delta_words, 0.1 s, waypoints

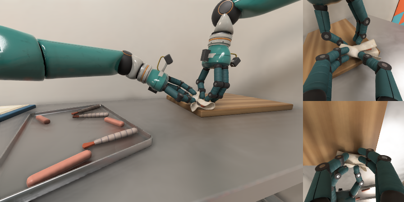R 176 63 374, -14 99 -1, 24 2 -97, 22, tips 0 -20 145, 12 19 147, -12 19 146. L 124 66 375, 89 45 -7, -20 25 -95, 21, tips 0 20 145, 12 -18 146, -12 -18 146. Base. Head -18 12. Camera 960, 0 21 98, 100 0 0

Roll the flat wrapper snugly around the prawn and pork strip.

R left 5 up 1 cw 3 open 1t500499500i500501500m500500500 L right 0 open 1t500501500i500499500m500500499 B500500500
